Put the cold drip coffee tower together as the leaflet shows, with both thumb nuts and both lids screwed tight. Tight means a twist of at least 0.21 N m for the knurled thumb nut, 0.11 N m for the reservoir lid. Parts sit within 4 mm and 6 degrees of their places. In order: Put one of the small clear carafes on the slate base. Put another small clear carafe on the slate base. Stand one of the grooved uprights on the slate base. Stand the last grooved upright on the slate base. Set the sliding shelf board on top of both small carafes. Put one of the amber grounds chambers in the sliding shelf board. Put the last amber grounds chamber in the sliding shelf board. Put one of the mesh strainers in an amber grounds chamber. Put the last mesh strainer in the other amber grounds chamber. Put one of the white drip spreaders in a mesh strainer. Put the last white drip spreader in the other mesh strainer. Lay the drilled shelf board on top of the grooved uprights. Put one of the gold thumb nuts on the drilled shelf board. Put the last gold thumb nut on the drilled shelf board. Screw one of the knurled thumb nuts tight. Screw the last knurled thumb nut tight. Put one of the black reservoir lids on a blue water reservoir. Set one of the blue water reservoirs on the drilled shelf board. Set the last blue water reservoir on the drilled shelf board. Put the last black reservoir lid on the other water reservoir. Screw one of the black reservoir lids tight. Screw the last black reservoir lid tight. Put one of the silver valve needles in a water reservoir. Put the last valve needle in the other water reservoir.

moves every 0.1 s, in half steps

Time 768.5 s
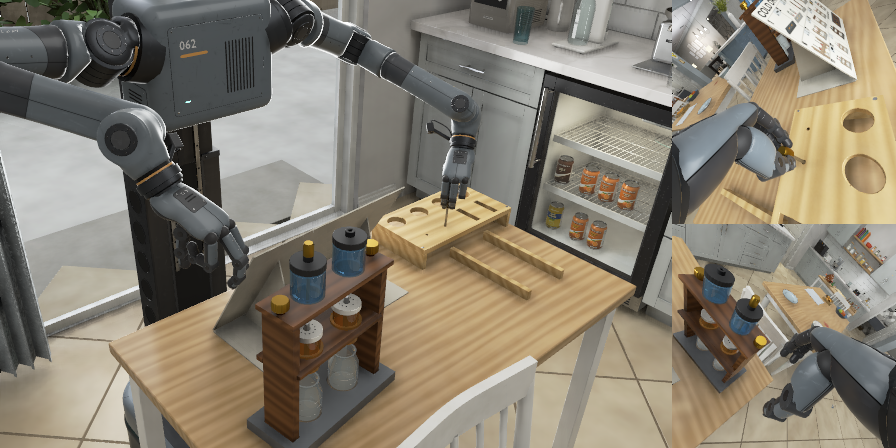C531 R457642456500600500591500459073t517502623i528591624m506592624r487540566e351578495 L578702625500600500522500598009t517468624i525440624m506443625r487460562e513621684

L500472500t501488496m500506497r500500497
L500462500e500474513
L500450500t501487496m500507497r500499497
L499442498t501486496i499507498m500508497
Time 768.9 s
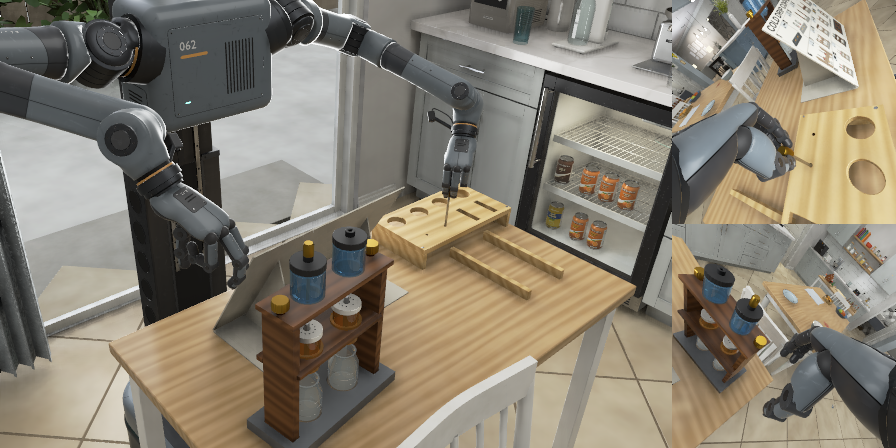C531 R457642456500600500591500459073t517502623i528591624m506592624r487540566e351578495 L578693625501600500522500598009t517468623i525440624m506443625r487459558e513616686

L501432496t501485495m500508496r500499498
L500426487r500499499
L496428463500504500500r500499499
L492434441500510500500i499507497r500499499e525472491
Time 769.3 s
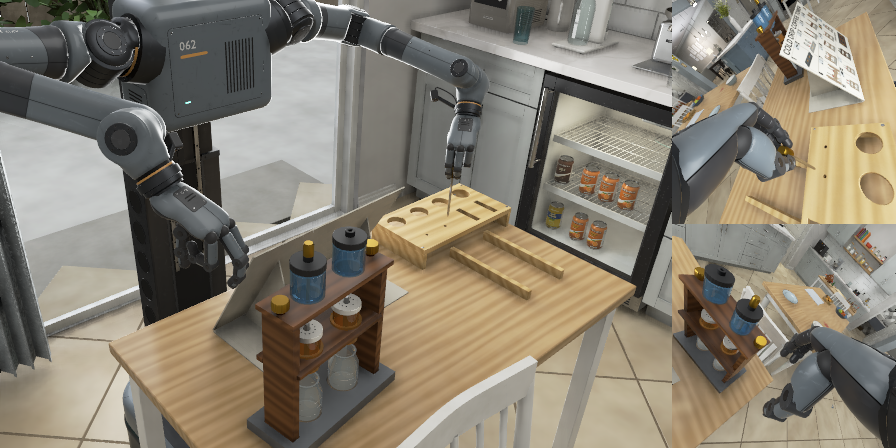C531 R457642457500600500591500459073t517502623i528591624m506592624r487540566e351578495 L577678620501600500524500597009t518467623i525440625m506443625r487458557e512610688

L494438428501514502500
L494440424501514502500
L494444422500512500500
L494446424500512500500
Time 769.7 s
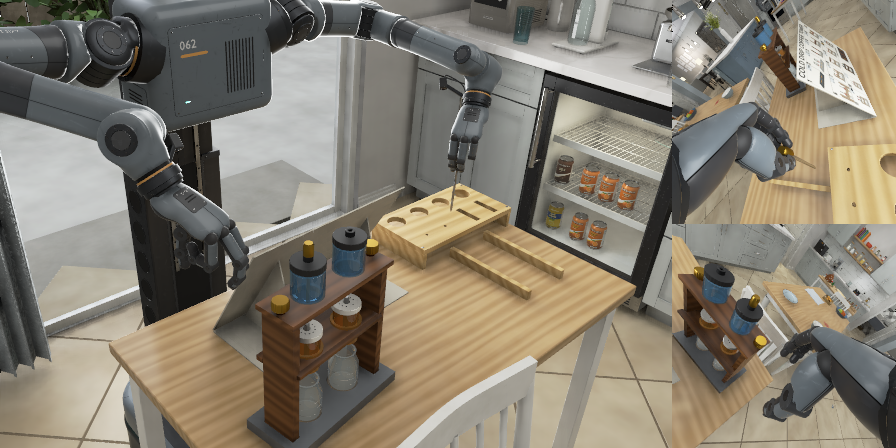C531 R457642456500600500591500459073t517502623i528591624m506592624r487540566e351578495 L576666603500600501534499594009t518467623i525440624m506443624r486457556e521605684

L492444422500512500500e544474468
L490444423498510501500
L485446422498508501500
L481448422500508500500
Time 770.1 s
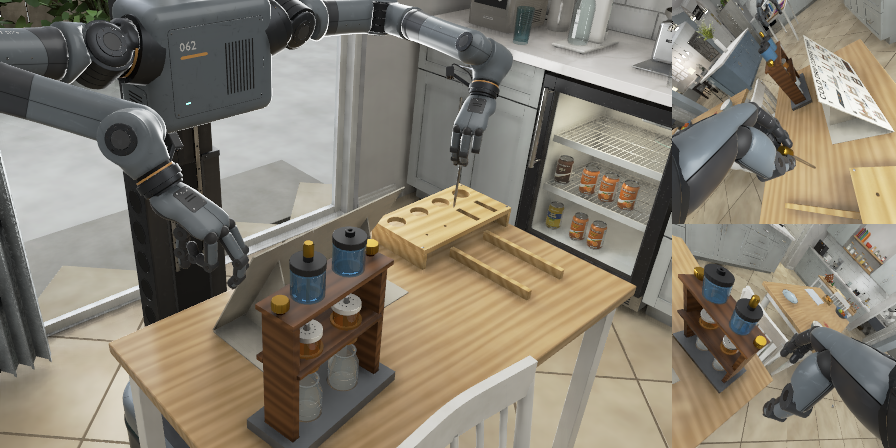C531 R457642456500600500591500459073t517502623i528591624m506592624r487540566e351578495 L573654587500600501540499591009t518467623i525440624m506443624r486457556e530600676

L475450424
L473450423497502499500
L470452426t500486496m500509496e526484465
L466452427
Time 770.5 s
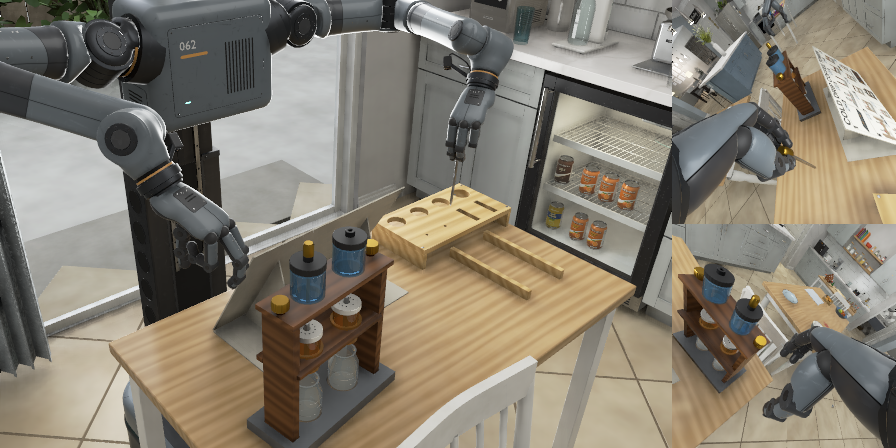C531 R457642456500600500591500459073t517502623i528591624m506592624r487540566e351578495 L567643570501600501542499591009t517467623i525441624m506443624r486457556e536596669

L462452429498496501500
L458454428
L458454428500494500500
L458454428500494500500
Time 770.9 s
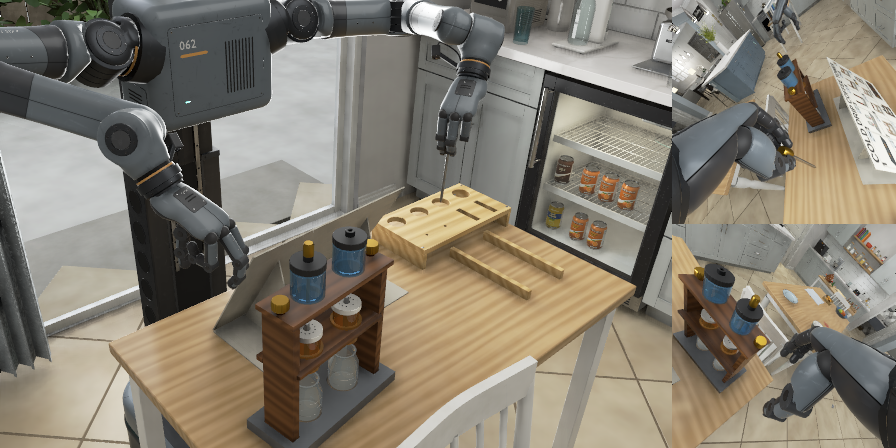C531 R457642456500600500591500459073t517502623i528591624m506592624r487540566e351578495 L559634555501600502539498592009t517467623i525441624m506444625r486457556e542596660

L457456426498494501500
L456456424498494501500
L459456425497492499500
L460454427497492499500
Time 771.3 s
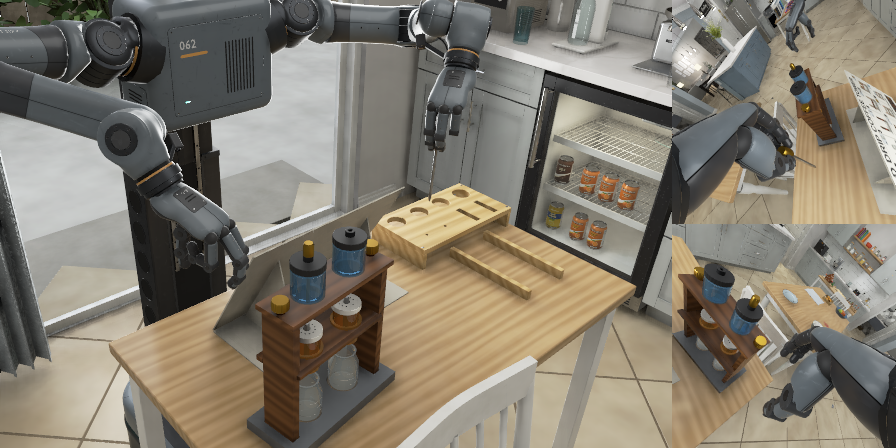C531 R457642456500600500591500459073t517502623i528591624m506592624r487540566e351578495 L550624538501600501534499594009t517467623i525441624m506444625r486457556e548599647

L458452428498494501500
L455452427498494501500
L455454427500494500500
L455454427500494500500
